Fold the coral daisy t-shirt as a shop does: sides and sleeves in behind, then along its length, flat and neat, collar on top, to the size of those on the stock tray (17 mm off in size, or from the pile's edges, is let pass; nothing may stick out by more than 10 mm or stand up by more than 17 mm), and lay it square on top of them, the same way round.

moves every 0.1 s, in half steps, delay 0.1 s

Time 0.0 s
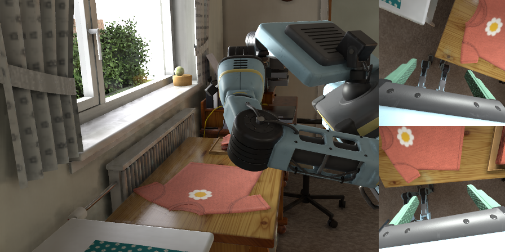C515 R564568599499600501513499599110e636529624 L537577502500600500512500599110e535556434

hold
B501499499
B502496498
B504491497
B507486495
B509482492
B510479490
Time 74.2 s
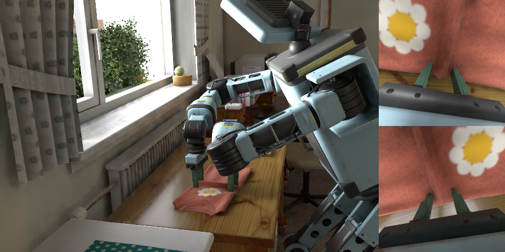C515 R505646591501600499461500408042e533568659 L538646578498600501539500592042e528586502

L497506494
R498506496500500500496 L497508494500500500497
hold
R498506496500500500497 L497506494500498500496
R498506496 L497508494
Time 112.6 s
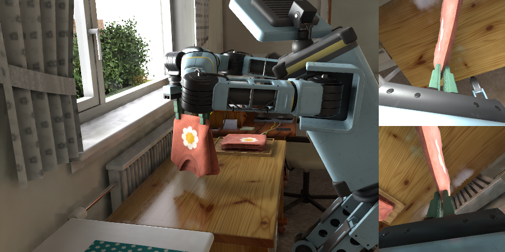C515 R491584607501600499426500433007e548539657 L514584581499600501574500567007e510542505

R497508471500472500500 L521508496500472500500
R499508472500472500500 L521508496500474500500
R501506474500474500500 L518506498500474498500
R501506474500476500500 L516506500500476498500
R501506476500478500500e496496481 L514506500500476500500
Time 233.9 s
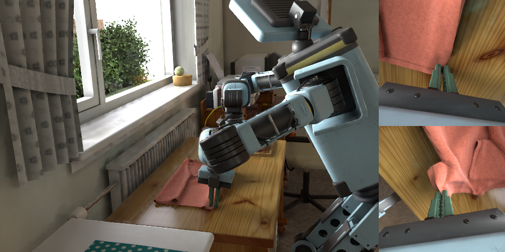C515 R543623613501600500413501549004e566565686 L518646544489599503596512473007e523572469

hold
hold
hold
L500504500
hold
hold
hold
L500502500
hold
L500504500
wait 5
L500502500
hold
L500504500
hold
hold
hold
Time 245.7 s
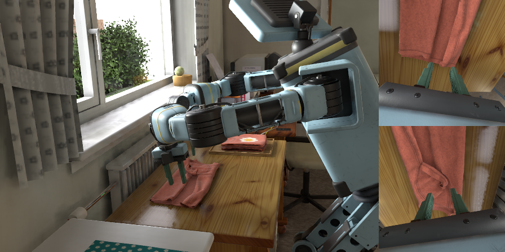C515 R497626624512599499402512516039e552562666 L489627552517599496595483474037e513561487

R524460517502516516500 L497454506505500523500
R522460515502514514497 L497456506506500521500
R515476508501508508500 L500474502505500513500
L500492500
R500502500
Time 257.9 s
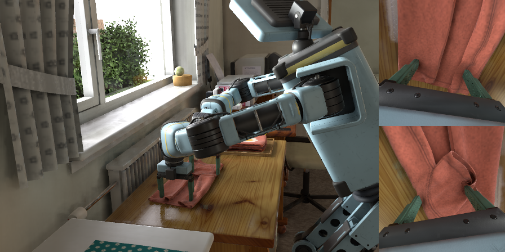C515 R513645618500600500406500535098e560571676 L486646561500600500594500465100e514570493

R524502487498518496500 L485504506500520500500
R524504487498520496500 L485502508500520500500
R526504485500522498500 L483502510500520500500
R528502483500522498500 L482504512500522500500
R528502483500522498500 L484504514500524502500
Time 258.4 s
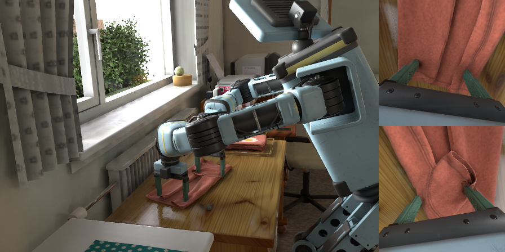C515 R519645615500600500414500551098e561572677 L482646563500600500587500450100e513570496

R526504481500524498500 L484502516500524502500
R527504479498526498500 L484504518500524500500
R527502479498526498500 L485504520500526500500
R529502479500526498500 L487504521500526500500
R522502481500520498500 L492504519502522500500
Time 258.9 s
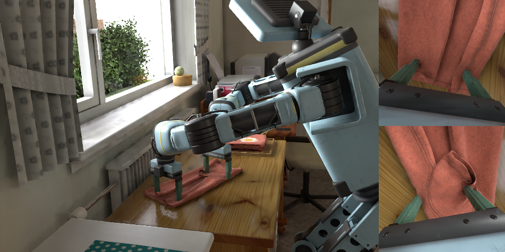C515 R526645610500600500427500568098e561575676 L478646567500600499573500432100e512570502

R513502490498510498500 L495504509
L498504502500504502500
hold
L500504500
R502504496500502498500 L500504502500502500500
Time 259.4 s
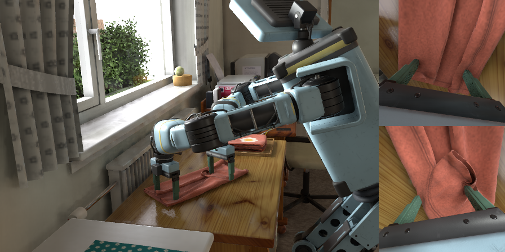C515 R528645607500600500434501575098e561576675 L477646569500600500566500425100e512571505

R509504489500512500500 L497504510500510500500
R521502478500522500500 L493504521502522500500
R525502473500526498500 L493504527502528500500
R523502473500528498500 L492504529500528500500
R521502474500528500500 L494504530500528500497
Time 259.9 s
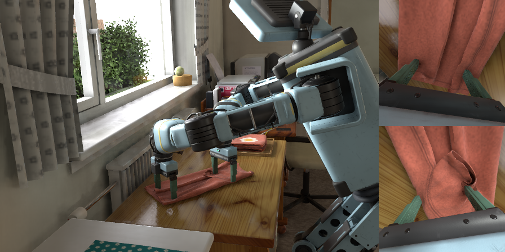C515 R532645604500600500444500583098e561578673 L476646573500600500556500417101e512571509

R523504475498528500500 L496504532500528500490
R521502474498528498500 L500504532502528500505
R519502472498528498500 L502504532502528500509
R519504472500526500500 L504504533500528500500
R517502474500526500500 L506504535500526500500
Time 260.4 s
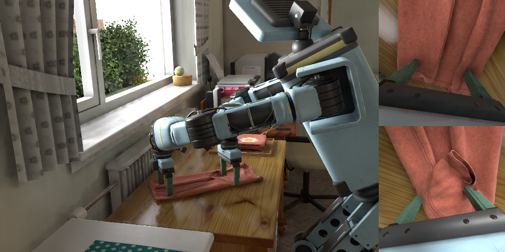C515 R537645597500600500467500594098e560582669 L475646581500600500533500406100e513571517

R515502476498526498500 L506504535500526500500
R515502476498526498500 L508504533502526500500
R513502475498526500500 L510504531502526500500
R513502475498524500500 L510504531500524500500
R511504477500522500500 L512504532500524500500
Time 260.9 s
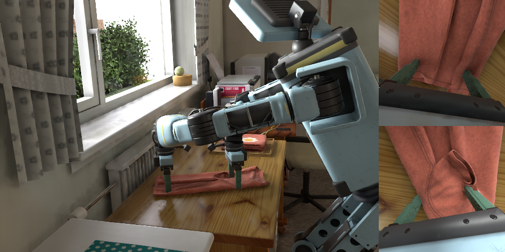C515 R540645590500600500490500600098e559586665 L477646590500600500510500401100e514572525

R511502479500522500500 L515504530500522500500
R509502479498522498500 L515504528502520500500
R508502481498520498500 L515504526502520500500
R506502483498518500500 L513504524500520500500
R506502483498518500500 L513504524500518500500
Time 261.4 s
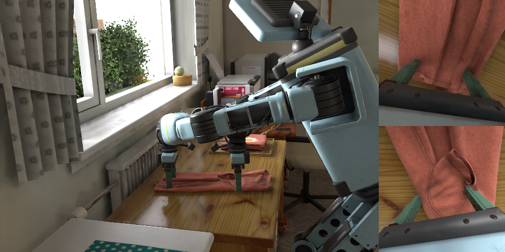C515 R543645585501600501510499600098e559589660 L480646597500600500491500400100e516572532

R504502484498518500500 L516504522500516500500
R504504486498516500500 L514504518500514500500
R506502487498512500500 L512504516502514500500
R503502488500510500500 L510504515502512500500
L507504509
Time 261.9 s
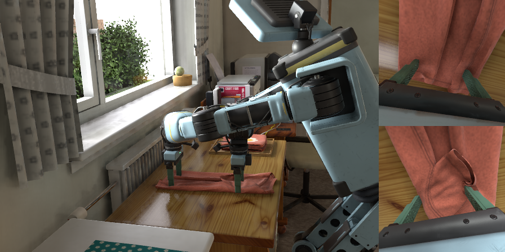C515 R544645582500600500524500597098e559591657 L484646602500600500476500403100e517572536

R500502498498504500500
hold
R500502498498500500500
hold
hold
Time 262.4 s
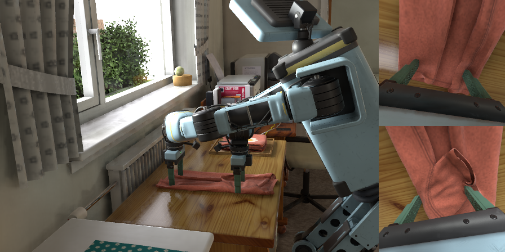C515 R544645581500600501527499596098e559592656 L484646603500600500474500403100e517573536

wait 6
R500500500498500500460 L500500500500500498460
R502484500498494500490 L500486500500496498490
R502468500498488500497 L500470500500490500496
R500458500498486502507 L498460498500486500505
R500458502500484502497 L500460496500486498496
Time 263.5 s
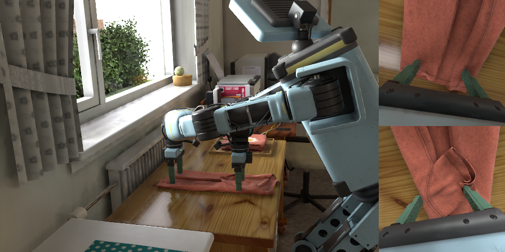C515 R544642581501600500522500597092e558590656 L484643603500600500477500403094e517571536

R499464510500478500500 L501464494500478498500
R498470518500472500490 L503470490500470496492
R497474522498468502500 L504476486500468496500
R497474522498466502495 L504476486500468496495
R497474522500466502500 L503474488500468496500
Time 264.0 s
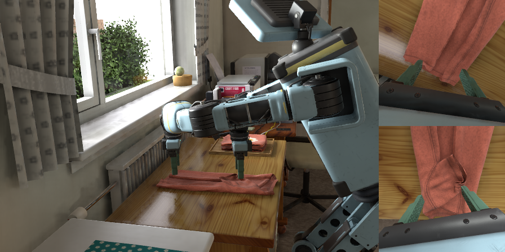C515 R544632584499600499500501600085e557584660 L485634601502600501499501400085e514567531

R498474520500468502495 L503474488502468496495e490484479
R497474522500468502500e497470524 L503474488502466496500
R497474522500468502495 L504476486500466496495
R497474522500468502500 L503474488500468496500
R498474520500468502495 L504474486500468496495
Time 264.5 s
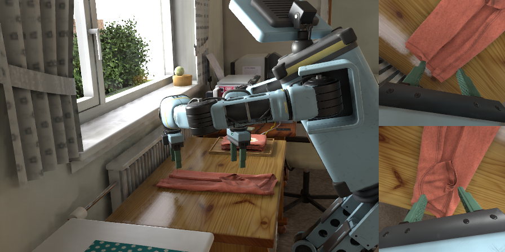C515 R543625590497600498469501595070e556577667 L486627598504600503530502405070e512564526

R497474522500466502500 L503474488500468496500
R497474522498466502495 L502476486500468496495
R497472522498468502500 L503476488500468496500
R498474520500468502495 L503476488500466498495
R497474522500468502500 L503474488500466498500
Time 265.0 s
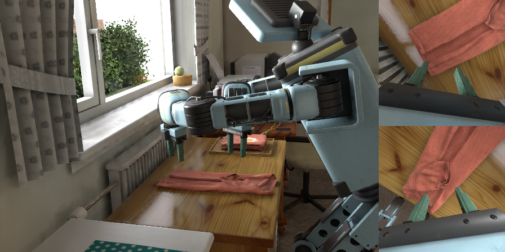C515 R543618595496600495442502581060e558572673 L486620594506600505557501418060e511562520

R499474522500468502495 L503474488502468496495
R499474522500468502500 L501474488502468496500e496486479
R498476520500470502500 L503478488500470496500
R499484512500480500500 L501486492500482498500
L500496496
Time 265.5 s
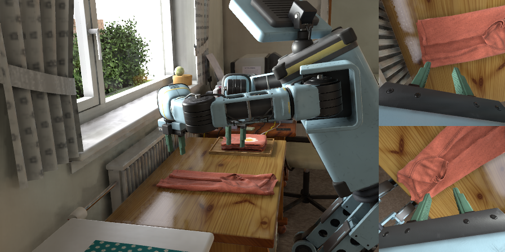C515 R542611601496600494420500560050e561566679 L487613591506599508580500439050e510559515

hold
L500500500
R494502503500500500460 L500502502500498500460
R458512513498490500500 L492514503500494500460
R419524525496482502472 L484526502500490498500
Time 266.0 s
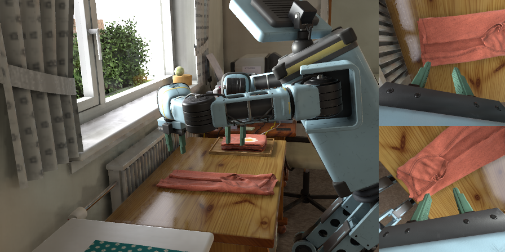C515 R542610602496600494418500558048e561566679 L487613591506599509581500442044e510559514

R400528530496478502500e505500507 L478532501500486498500
R400528530496478503510e498498498 L477532503502486500500
R400528530496478503500 L479530504502486500505
R400530530496476503510 L480530502500486500510
R398528530496476503500 L477530503502486500500
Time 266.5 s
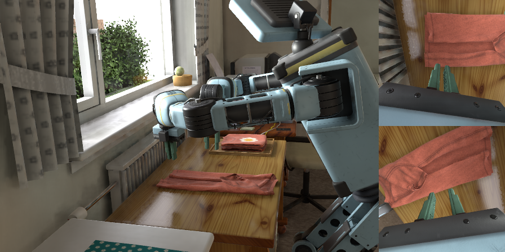C515 R518617610497599489409501541030e561567680 L482620592506599510588499452014e511563517

R402528529498478504500 L479532504502488500505
R417534522 L479530504502488500500
R436538517500496502496 L479530504502486500505
R444542513 L480530502500486500500
R446542514500500502500e484508466 L479530504500486500505
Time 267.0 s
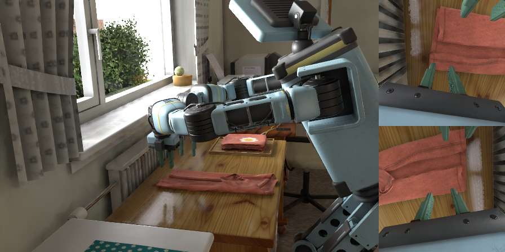C515 R495626617497599487404501527036e557570672 L476629592505599512593500463029e512567520

R446544514 L479530504502486500500
R448538514 L480528502502488500500
R469524506 L488518501500492500500
R488508503500500502503
L500500500
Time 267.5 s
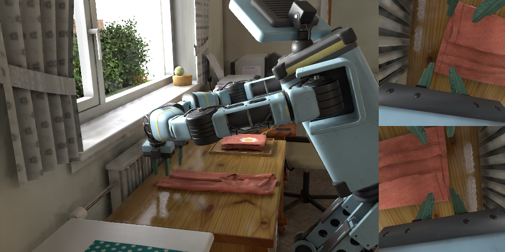C515 R482636621497599487404501527036e552572662 L471636593504599513596499474034e513571524

R500500500500500502496
R500500498
hold
hold
R502512498500504500483 L502512502502504500483
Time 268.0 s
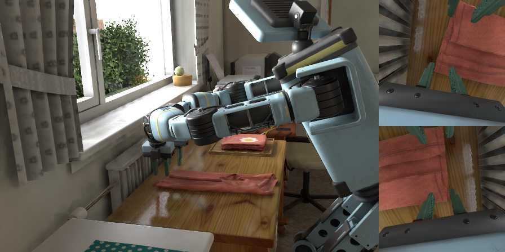C515 R482636621496599486404500527034e553572662 L471636593504599513597499474034e513571524

R504524497500508498500 L504526502502506500500
R506532497500510498514 L506532503500508500505
R504530497500510500500 L504528502500508502500
R504524498 L502524500
R502518500 L500518500e502502502
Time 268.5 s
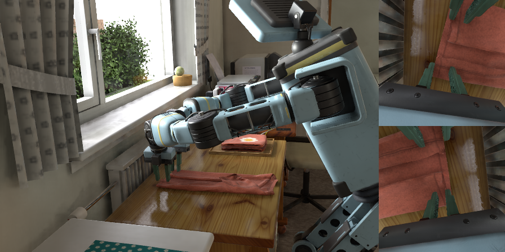C515 R483643620496599487406501534017e553576661 L472643594504599513595500468034e514574525

R500514500 L500514500
R500512500 L500512500
R500508500 L500508500
hold
hold
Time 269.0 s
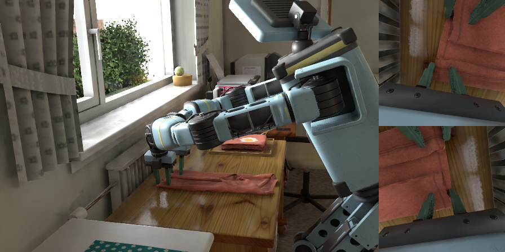C515 R483646620496599487406500533034e554577661 L472646594504599513595500468034e515575526

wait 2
L500502500
R500504500 L500504500
L500506500
L500506502
R500504500 L500506502
hold
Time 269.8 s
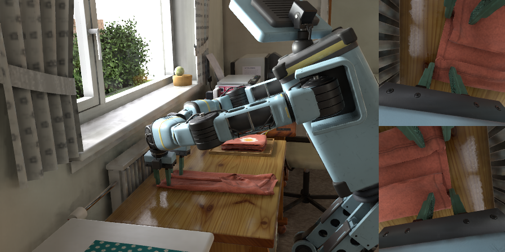C515 R483646620496599487406500533033e554578660 L472646594504599513595500468034e515575526

L500506500
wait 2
R500504500500500500496 L502506500500500500495
hold
R502506498500500500491 L502506498500500500497
R504506498500500500496 L502506498
R504504498500500500497 L504506498502500500495
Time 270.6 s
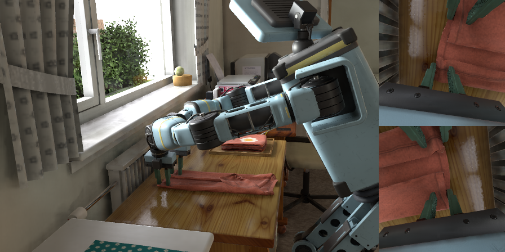C515 R484646620496599487406500533024e554578660 L473646594504599513595500468027e515575526

hold
R504506498500500500492 L502508498500500500497
L504508498
R504506498500500500497 L504506498500500500496
L504508498
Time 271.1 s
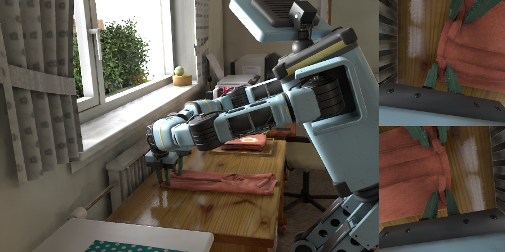C515 R484646620495599487406500534018e554578661 L473646593504599514595501468020e515575525

R504506498500500498497 L504508498500500500496
R504506498
R504506498500500500497 L504506498498500498496
L504508498
R504506498500500500497 L504508498500500500496
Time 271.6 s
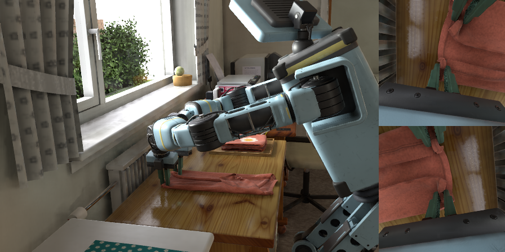C515 R485646619496599487406500534010e554578662 L474646593504599514595500469011e515576524

L506506499
R504506498500500500497 L506508497500500500497
R504506498
R504506498
hold
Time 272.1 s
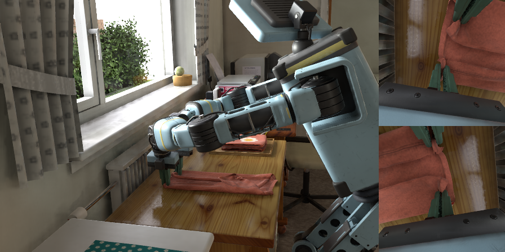C515 R486646619495599487406500534003e555578663 L475646593504599514595501469007e515576523

hold
R502508500
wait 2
R498504500500498498514
R494500503498498496531
R485498504499500492500
R481496506497500490515
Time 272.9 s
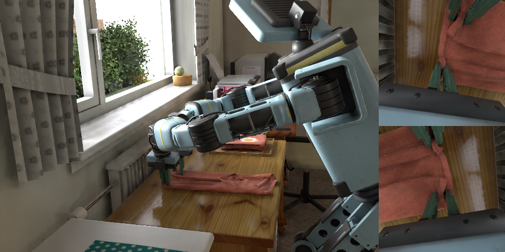C515 R485646619496599487406501533026e554578662 L475646593504599514595501469007e515576523

R483496504496500485500
R490500503494500485500
R496504500
R498506502498500496500
R500506502
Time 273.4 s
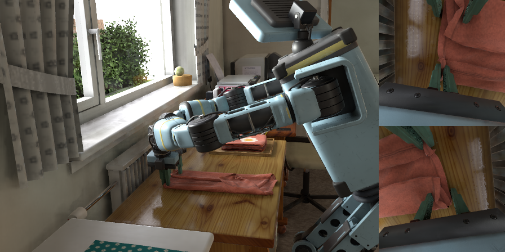C515 R482645620507598483406512533041e550577652 L475646593504599514595501469007e515576523

R500506500
R500508500
hold
hold
R500506500500500500500
hold
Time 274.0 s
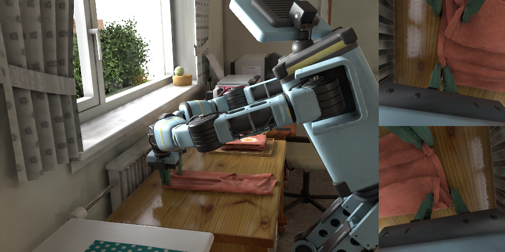C515 R482646621508598483406513533040e550577651 L475646593504599514595501469007e515576523

hold
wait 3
R500506500500500498496
hold
R502506498498500498496
R504506497497500496500
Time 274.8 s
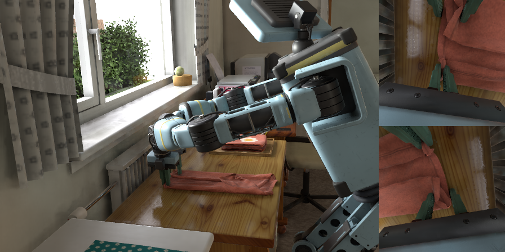C515 R482646621508598483407513533036e550577651 L475646593504599514595501469007e515576523

R506504497497500496496
R506506497498500496500
R506506499498500496496
R506506497499500494500
R506504497499500494496
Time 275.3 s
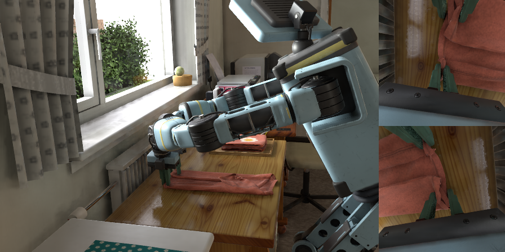C515 R483646620510598481407516533026e550577650 L475646593504599514595501469007e515576523

R508504497499500494500
R508504497499500494495
hold
R506504499498500496497
R506504499497500496500
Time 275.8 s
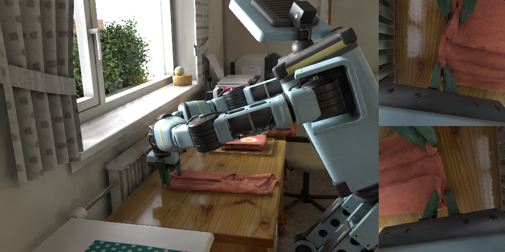C515 R484646620513597481408519533019e549577649 L475646593504599514595501469007e515576523

R506504499497500494495
R506504497
R506504497498500496496
R504504498498500496500
R504504498498500496497
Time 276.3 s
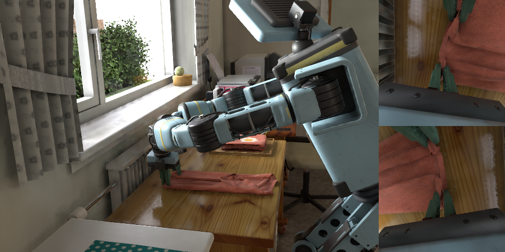C515 R485646620517596479408523532010e549577647 L475646593504599514595501469007e515576523

R504504498498500496500
R504502498
R502502500500500498500
R500504500
R500504500
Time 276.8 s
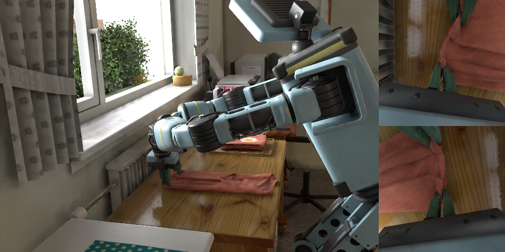C515 R486646619519596478409526532007e549577646 L475646593504599514595501469007e515576523

hold
hold
hold
hold
hold
hold
hold
hold
hold
hold
hold
hold
R500506500
hold
R500504500
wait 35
R500496500 L504498498496500498500
R500486500 L504488497495502495500
R502470500 L504474498497502494500
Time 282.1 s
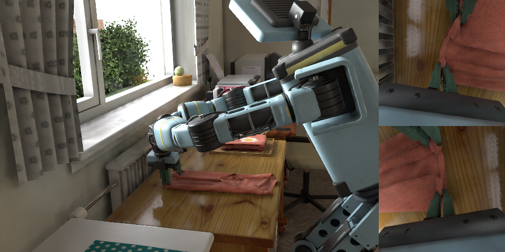C515 R486645619520596478409526532006e549577646 L476645593505599513595499468007e515575523

R504458500500500502500 L504460498499500494500
R508448499502500502500 L508446497499500494500
R515440496502500502500 L513440495497500492500
R521434494500500502500 L519434494497500492500
R527434493500500504500 L527434493497500492500
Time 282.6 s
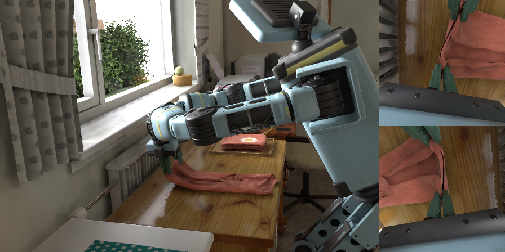C515 R488632618518596479408524532006e550573655 L478632592511599511595493468007e513570522

R533436492e513476546 L531434490497500492500e490466481
R537438490502500502500 L536438488497500492500
R542442489503500504500 L542442489
R546448487503500508500 L546448487500500500500
R550448488503500512500 L550450484502500504500
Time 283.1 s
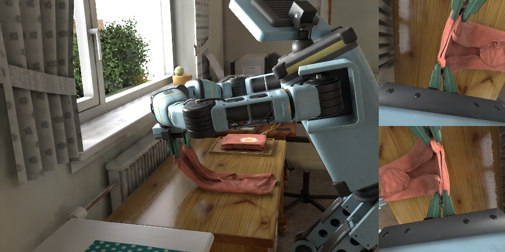C515 R498615616513597481407519533006e554568667 L487616589516598509594488468007e511563516

R556454487503500512500 L556454485501500506500
R558460485505500511500 L560460483503500508500
R560466483505500511500e517484530 L560464483503500508500e499482460
R565472482505500513500 L563470481503500508500e500482464
R567476482505498513500 L567476482503500508500e502488468
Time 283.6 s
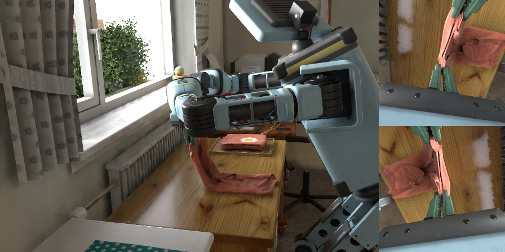C515 R513604611501599485406506534006e559564678 L502604585508599512595496468007e510559504

R568482484504498515500 L567484482503500510500e503494472
R568490484504500517500 L567490480504500515500e503494474
R567496482506500517500 L567496482506500517500e503494476
R562500483506500517500 L565500482506500517500
R558504485506500517500 L558504483504502517500
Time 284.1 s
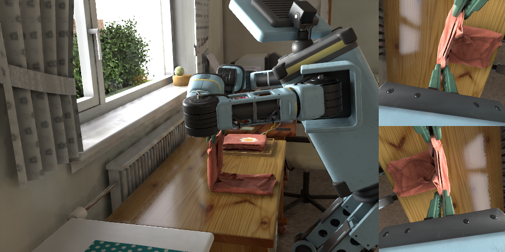C515 R531600606485598490406489533006e563563683 L520601580494599516594511469007e511556496

R556510487506500515490 L554508482504502515500
R546510487505500513500 L546510485505500513500
R535510490503500508500 L535510490503500510500
R519506494502500504500 L519508496
R506502499 L506502499
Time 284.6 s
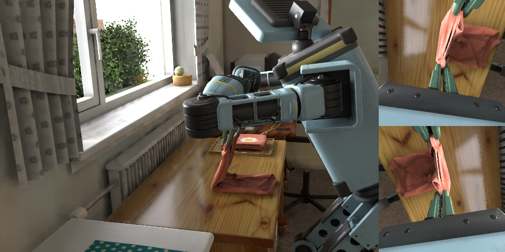C515 R543603603473596494408477533005e562564682 L533603576482596520592524469007e511557495

hold
hold
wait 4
R498500502 L498500502 B499500500
R496500502 L496500502 B498500500
R494500501 L494500501 B497500500
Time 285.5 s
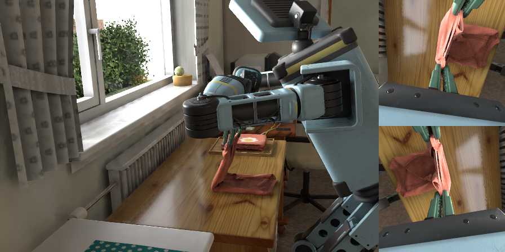C515 R543603603474596494408477532005e562564681 L533603576483596520592523469007e511557495

R494500501 L492500501 B496500500
R492500503 L490500503 B495500500
R490500503 L490500503 B494500500
R488500503 L488500503 B493500500
R486500502 L485500504 B493500500
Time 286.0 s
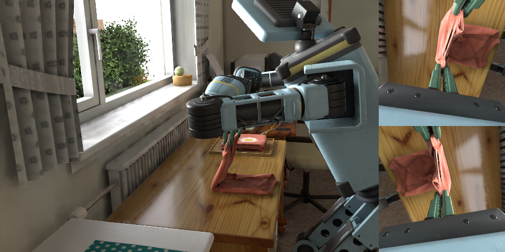C515 R544603603474596494408477532005e565564681 L533603576483596520592523469007e513557494

R483500504 L485500504 B492500500
R481500506 L483500506 B491500500
R481500506 L481500506 B490500500
R479498506 L479500506 B489500500
R477498505 L477500505 B488500500
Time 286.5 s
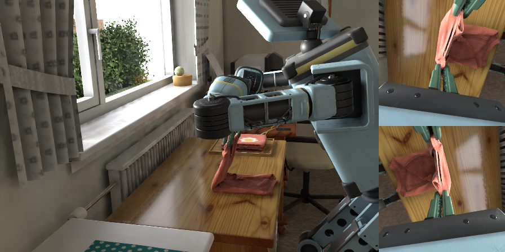C515 R543603603474596494408477532005e570564681 L533603576483596520592523469007e518557493

R477500505 L475500505 B488500500
R475500505500500502500 L475500507 B487500500
R473500507 L473500509 B486500500
R473500507 L475500509 B486500500
R473500507 L473498507502500502500 B485500500
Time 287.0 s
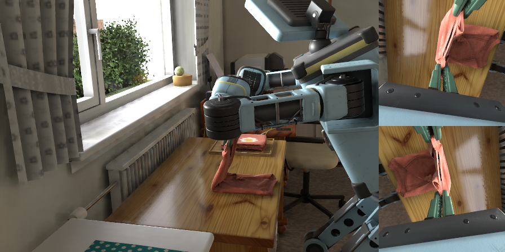C515 R543603603473596494408476532005e577563679 L533603576483597520592523469007e524557491

R469500508 L471500507 B485500500
R469498508 L469500506e500492502 B484500500
R469498506 L469500508 B484500500
R469500506 L469498510 B484500500
R469500508 L469500508 B483500500
